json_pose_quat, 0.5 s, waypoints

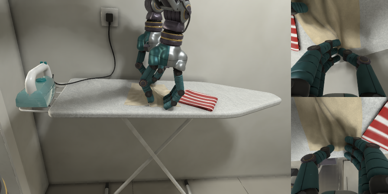R 550 511 911, -8 2 -100, 98 -16 -8, 40, tips 0 -36 232, 37 32 235, 0 33 235, -37 32 234. L 535 721 929, 2 -1 -100, -92 38 -2, 0, tips 0 9 229, 37 -8 233, 0 -18 236, -37 -8 233. Camera 392 -201 1262, 12 89 -43, 99 -10 7
{"right": {"position": [0.550, 0.511, 0.911], "rotation": [0.031, -0.762, -0.646, 0.024], "gripper": 0.040, "thumb": [0.000, -0.036, 0.232], "index": [0.037, 0.032, 0.235], "middle": [0.000, 0.033, 0.235], "ring": [-0.037, 0.032, 0.234]}, "left": {"position": [0.535, 0.721, 0.929], "rotation": [0.004, -0.555, 0.832, -0.009], "gripper": 0.000, "thumb": [0.000, 0.009, 0.229], "index": [0.037, -0.008, 0.233], "middle": [0.000, -0.018, 0.236], "ring": [-0.037, -0.008, 0.233]}}

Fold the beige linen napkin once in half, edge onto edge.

{"right": {"position": [0.549, 0.511, 0.929], "rotation": [0.030, -0.762, -0.646, 0.026], "gripper": 0.045, "thumb": [0.000, -0.038, 0.232], "index": [0.037, 0.036, 0.235], "middle": [0.000, 0.037, 0.234], "ring": [-0.037, 0.035, 0.234]}, "left": {"thumb": [0.000, 0.006, 0.228], "index": [0.037, -0.007, 0.233], "middle": [0.000, -0.008, 0.232]}}
